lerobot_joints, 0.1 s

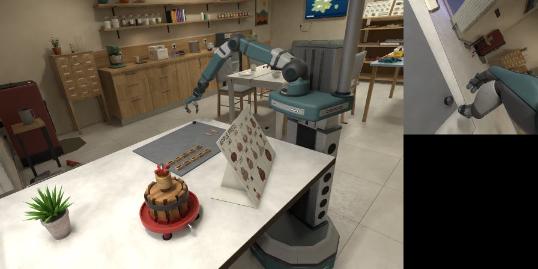R joints 66 60 78 4 -19, 343 -634 101, -16 -12 -98, 63 -78 -1, 42, tips 15 19 124, 24 75 125, 7 75 125. Torso joints 728. Base. Camera 952 849 656, -37 -83 -42, -89 44 -9
{"j1.pos": 66.2, "j2.pos": 60.3, "j3.pos": 77.6, "j4.pos": 4.0, "j5.pos": -19.3, "grip.pos": 43, "thumb_x.pos": 14.7, "thumb_y.pos": 18.5, "thumb_z.pos": 124.4, "index_x.pos": 23.6, "index_y.pos": 75.5, "index_z.pos": 125.3, "middle_x.pos": 6.5, "middle_y.pos": 75.0, "middle_z.pos": 125.3, "t1.pos": 728.4, "forward.pos": 0.0, "left.pos": 0.0, "turn_left.pos": 0.0}

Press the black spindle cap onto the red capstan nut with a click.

{"j1.pos": 66.2, "j2.pos": 65.0, "j3.pos": 75.0, "j4.pos": 1.4, "j5.pos": -19.3, "grip.pos": 44, "thumb_x.pos": 14.7, "thumb_y.pos": 18.2, "thumb_z.pos": 124.7, "index_x.pos": 23.5, "index_y.pos": 74.9, "index_z.pos": 126.0, "middle_x.pos": 6.5, "middle_y.pos": 75.3, "middle_z.pos": 125.6, "t1.pos": 728.5, "forward.pos": 0.0, "left.pos": 0.0, "turn_left.pos": 0.0}
